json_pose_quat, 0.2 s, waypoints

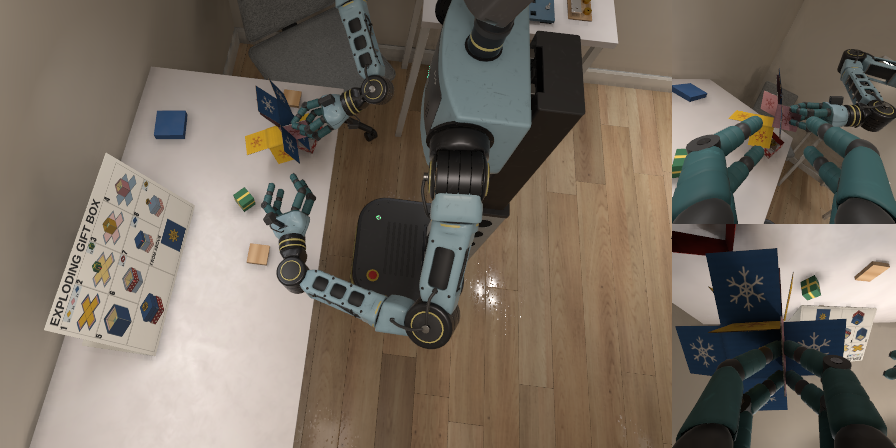R 407 -16 1023, 82 24 -51, -24 97 8, 0, tips 19 -6 130, 19 5 130, -19 7 130, -19 -4 130. L 407 173 1058, 24 -97 -7, -82 -24 51, 44, tips 18 30 131, 19 -30 131, -19 -30 131, -19 30 131. Base. Camera 254 669 2118, 2 -37 -93, -99 -13 2
{"right": {"position": [0.407, -0.016, 1.023], "rotation": [0.485, -0.084, 0.865, 0.093], "gripper": 0.000, "thumb": [0.019, -0.006, 0.130], "index": [0.019, 0.005, 0.130], "middle": [-0.019, 0.007, 0.130], "ring": [-0.019, -0.004, 0.130]}, "left": {"position": [0.407, 0.173, 1.058], "rotation": [0.547, 0.677, -0.281, 0.405], "gripper": 0.044, "thumb": [0.018, 0.030, 0.131], "index": [0.019, -0.030, 0.131], "middle": [-0.019, -0.030, 0.131], "ring": [-0.019, 0.030, 0.131]}, "base": [0.000, 0.000, 0.000]}

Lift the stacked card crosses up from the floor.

{"right": {"position": [0.409, -0.016, 1.022], "thumb": [0.019, 0.014, 0.118], "index": [0.019, -0.025, 0.110], "middle": [-0.019, -0.020, 0.112], "ring": [-0.019, 0.024, 0.110]}, "left": {"position": [0.408, 0.173, 1.057], "gripper": 0.045, "thumb": [0.018, 0.031, 0.131], "middle": [-0.019, -0.031, 0.131], "ring": [-0.019, 0.031, 0.131]}, "base": [0.003, -0.001, 0.000]}
